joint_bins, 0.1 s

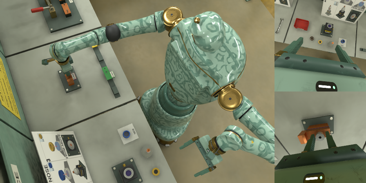R joints 77 24 -36 47 93 -133 -124, 636 -343 104, 0 1 -100, -2 -100 -1, 36. L joints 68 103 -26 139 120 -90 -114, 383 371 327, 65 -2 -76, -8 -100 -4, 110. Torso joints 311. Base. Camera 727 308 1376, -27 -27 -93, -86 50 11

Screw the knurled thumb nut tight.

128 129 124 129 130 130 163 44 128 128 128 128 128 128 128 255 128 128 128 128
